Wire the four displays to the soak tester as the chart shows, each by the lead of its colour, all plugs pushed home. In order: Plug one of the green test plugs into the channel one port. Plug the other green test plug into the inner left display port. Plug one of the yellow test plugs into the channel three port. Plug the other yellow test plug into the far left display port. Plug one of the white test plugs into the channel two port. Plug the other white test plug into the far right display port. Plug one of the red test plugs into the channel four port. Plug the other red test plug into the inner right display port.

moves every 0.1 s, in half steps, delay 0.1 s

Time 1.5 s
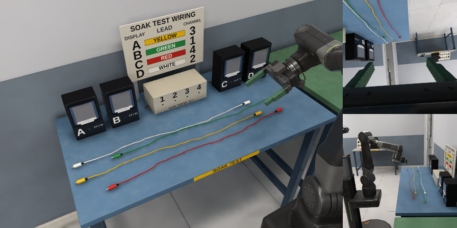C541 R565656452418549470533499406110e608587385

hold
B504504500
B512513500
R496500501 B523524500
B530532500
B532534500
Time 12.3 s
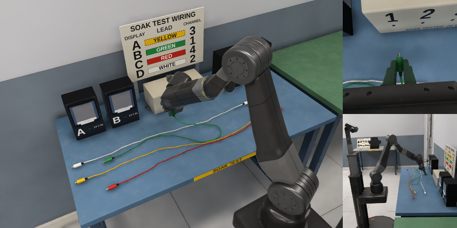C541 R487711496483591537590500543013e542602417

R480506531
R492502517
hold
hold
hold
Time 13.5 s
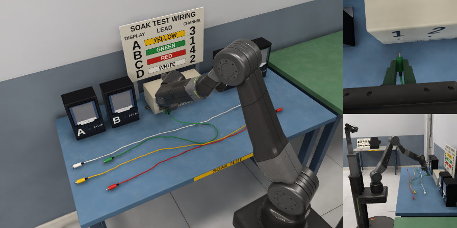C541 R484712500483591537590500543013e540604420

R492498527
R492498527
R493498522
R494498516501500502500
R495498513
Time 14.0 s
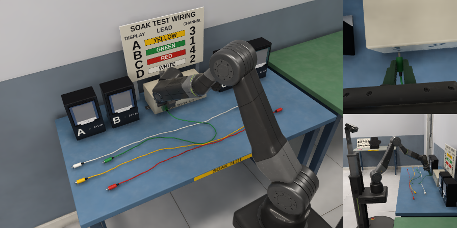C541 R481712507482591537590500543013e537607424

R495498513
R494498516
R492498517
R492498517
R495498513
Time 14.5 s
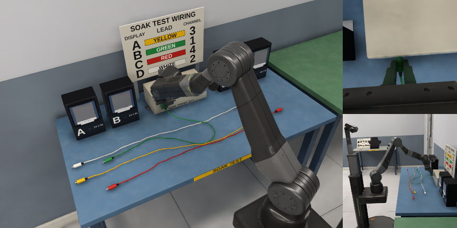C541 R480712509483592536590500543013e536609426

hold
hold
R499498506
R503498498
R502498496
hold
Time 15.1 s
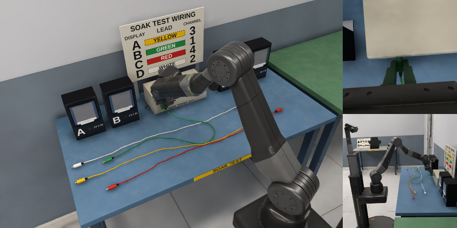C541 R480712509482591537590500543013e536608425

R503498498
hold
hold
hold
R503498498500500500515
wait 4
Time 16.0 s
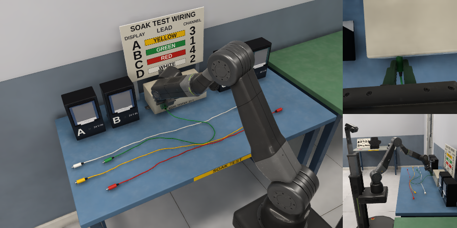C541 R480712509482591537590500543023e537608425

hold
R503490493
R504472485
R504458471500496500500
R500454454500490500500
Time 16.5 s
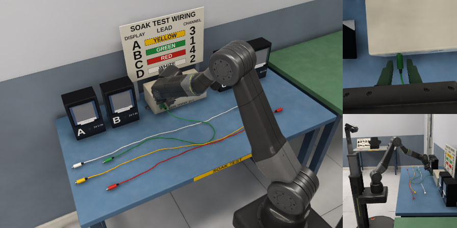C541 R481708507482591537590500544028e539605421

R494458446500480500500
R487468446500470500500
R481476448500466500500
R477482448500466500500
R473486446500464500505
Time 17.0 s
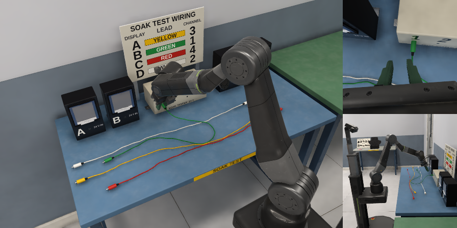C541 R477699492474591532577500564028e545599412

R469490448500464500500
R468492449498464501500
R466494450498466501500
R463494453501466502505
R461494454501464502500
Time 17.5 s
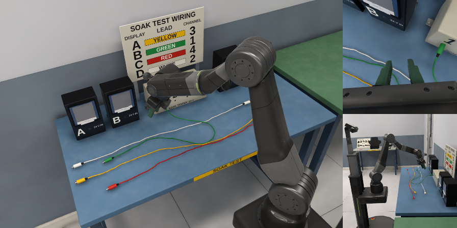C541 R468697478464591521551500586033e545598408

R461496457500464500500
R459498458500464500500
R459500458498464501500
R459502458498466501503
R457504459500466500500
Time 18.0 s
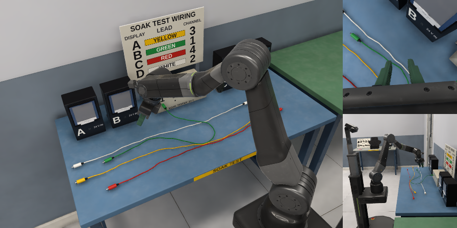C541 R456697466459591508518500598036e541599407

R456504460500464500494
R457508459498464501500
R460508459498466501500
R461510461500466500504
R460512462501464502500
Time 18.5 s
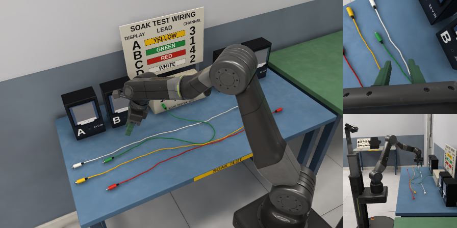C541 R444700455459591494485500599030e533604408

R461516461499464503500
R464516462498464501500
R464518462500466500500
R465522463500470500500
R469522465498478501500
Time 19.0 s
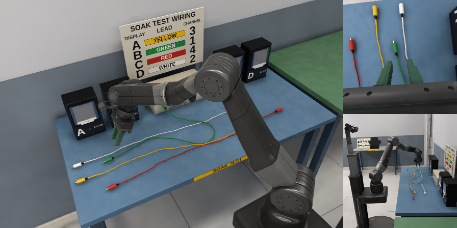C541 R432705445463591480453500588030e523610409

R475520471
R484514480501496502500
hold
hold
hold
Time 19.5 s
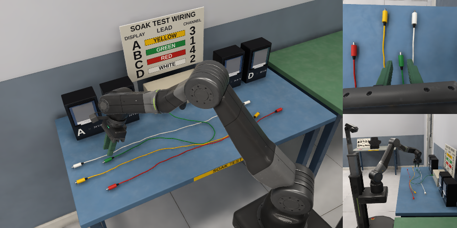C541 R427709439464591477446499584030e519613408

hold
R499510498498502501500
R496524498
R495540496500502500500
R495546496
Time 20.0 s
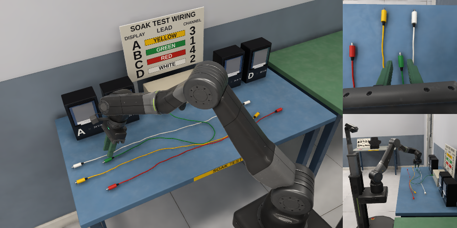C541 R426713439464590477447500585030e517615409

R497538499
R500524500
R502510499
R503504498
R504502499
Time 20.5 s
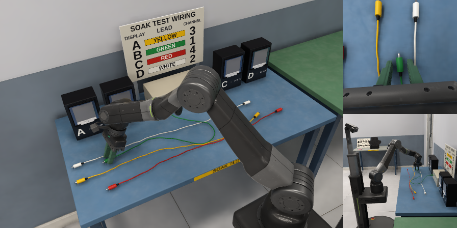C541 R425721439464590477447500585030e514618410

R503500501
hold
R502498499500500500470
hold
hold
hold
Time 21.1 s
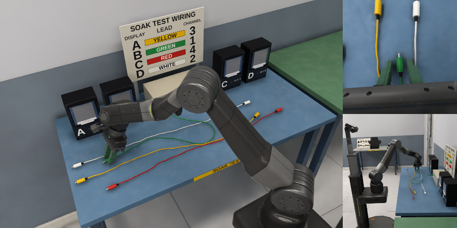C541 R425721439464590477447500585024e514618410

hold
hold
R503496501
R503484501
R503470501
R502454499
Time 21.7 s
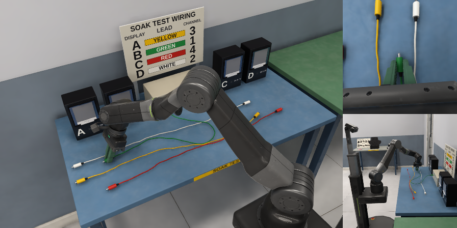C541 R425719439464590477447500585013e515617410

R502446499
R503464498
hold
R502498499
hold
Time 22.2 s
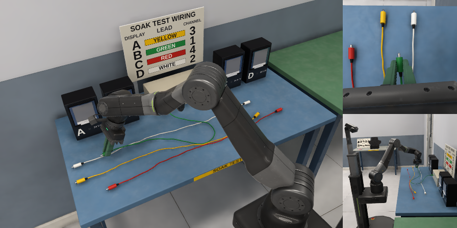C541 R425711439464590477447500585013e517614409

hold
R507490507500506500500
R513482515500514500500
R517480518500522500500
R517482518500528500500
R518484519500532500500
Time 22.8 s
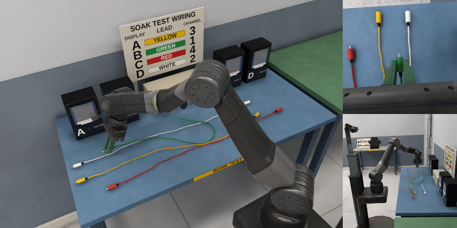C541 R428708442461590482458500591013e521611408

R519486521500534500500
R521488524500536500500
R524490525500538500500
R524490525503538501500
R524492525503536501500
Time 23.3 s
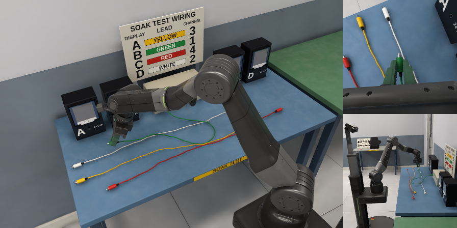C541 R433705449457590496492500600013e527606406

R523496523500536500500
R524500525500536500500
R522500526500536500500
R524502527500538500500
R525504526500538500500
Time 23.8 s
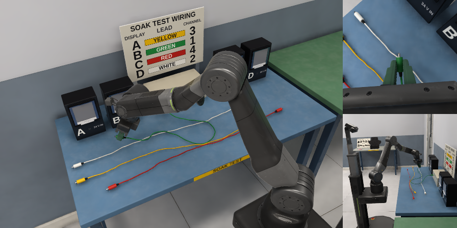C541 R439705456459590511526500596013e529605405

R522504526500536500500
R521504527502536499500
R519506528502536499500
R516508530501536502500
R511510531501538502500
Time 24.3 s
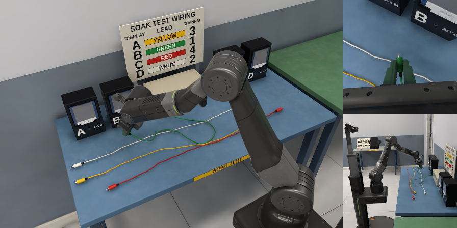C541 R444707464466591525558500581013e529605405

R509510530500538500500
R504508531500536500500
R503506532500536500500
R500504532500536500500
R495504535501530502500
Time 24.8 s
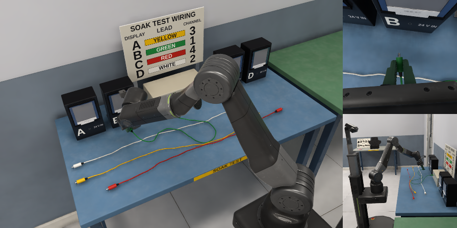C541 R445710473476591535583500556013e523610408

R492506537501524502500
R490504536500514500500
R489502530
R494500516
R499500506
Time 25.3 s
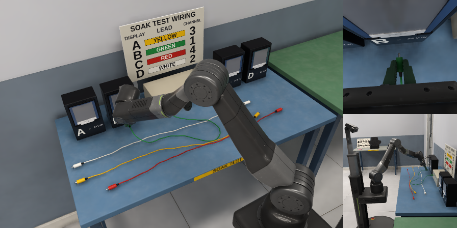C541 R442712482482591538590500543013e518615413

hold
hold
R501496509
R498496518
R496498519
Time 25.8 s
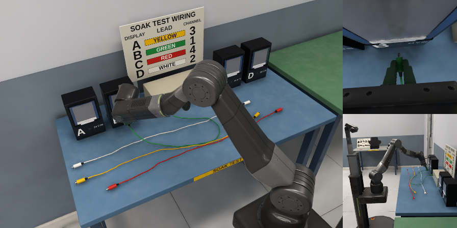C541 R441712484482590538590500543013e518616414

R497498517
R497498514
R495498513
R495498513
R496498515
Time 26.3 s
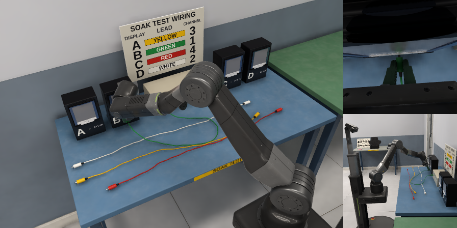C541 R439712488482591538590500543013e516618416

R494498516
R494498519
hold
hold
hold
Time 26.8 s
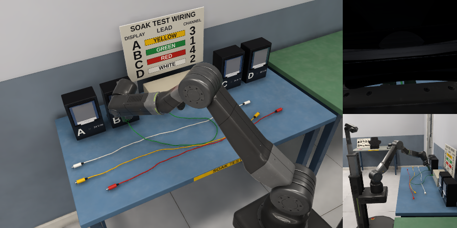C541 R439712489483591537590500543013e515620417

R499496503
R503496498
R505496497
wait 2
R505496497500500500516
hold
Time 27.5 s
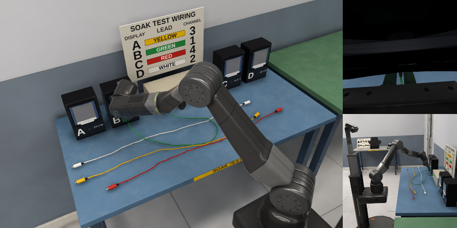C541 R439712489482591538590500543013e516619417

hold
R503496498
hold
hold
R507490495
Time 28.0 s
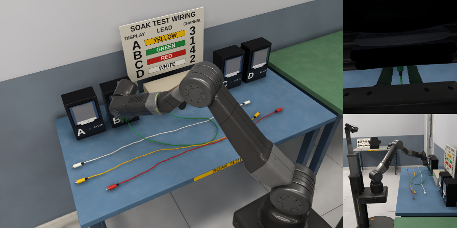C541 R439712489482591538590500543029e516619417

R514472485
R529456475501502502500
R548450472500504500500
R572454470500510500500
R594464475500520500500
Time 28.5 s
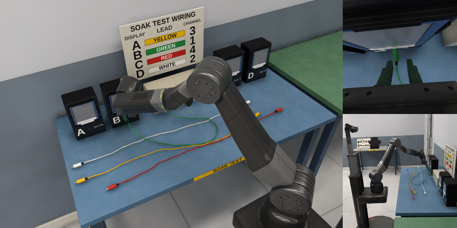C541 R447703484482590539591500541029e526608411

R607474483499526498505
R613482491499528498500
R614490497499528498500
R615492501497528499500
R615494506497530499497
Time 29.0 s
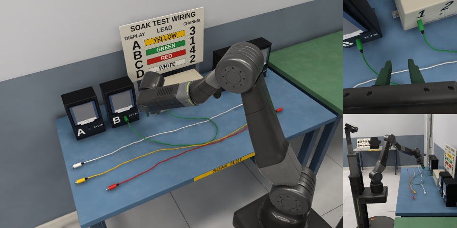C541 R476697481492591541598500518034e544598405

R615496509499530498500
R613498510500528500500
R614498511500528500507
R614498514499528498500
R612500515499530498500
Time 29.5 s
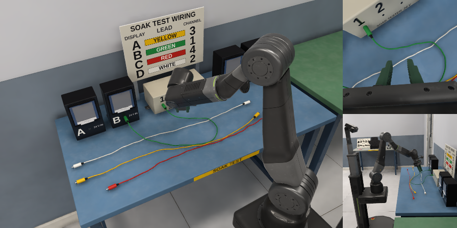C541 R508697484503591541600501490031e558592403

R612502515499530498500
R612504515499528498500
R611506516500528500500
R612508518500528500500
R612508518500528500500
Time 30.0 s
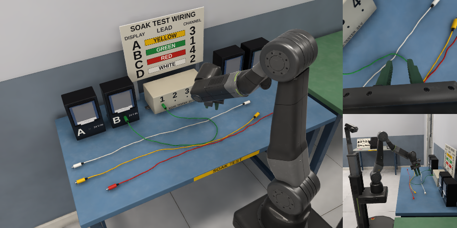C541 R539698489514592537593501463031e568590403

R610512519499528498500
R607516519499528498500
R607520519500530500500
R603524519500526500500
R592528517499518498500
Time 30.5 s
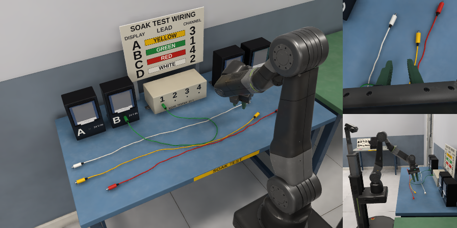C541 R569703494523592531580501440031e573591408

R573526515499512498500
R552524513
R532516507
hold
R502500499
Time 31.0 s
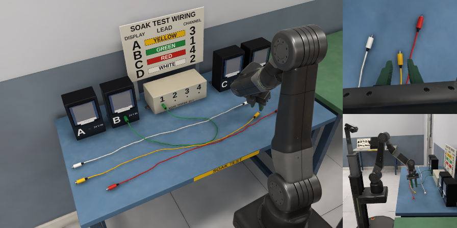C541 R584709497525592529575500434031e575592414

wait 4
R499500498
hold
hold
hold
R501510502501502502492
R502526503501504502500
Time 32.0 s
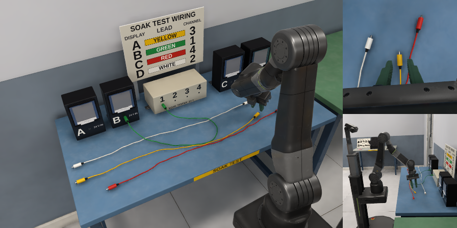C541 R584709497525592529575500434031e574592415

R503540505500504500500
R503548505
R502540503500502500500
R502526499
R501512497
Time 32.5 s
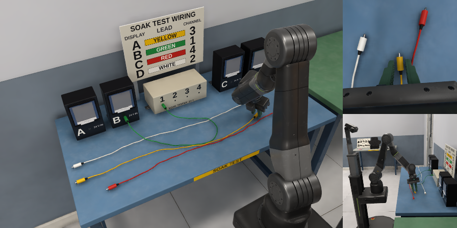C541 R585720499526592528573500432023e572596424

R502506499
R500502500
hold
R499498498502500499478
hold
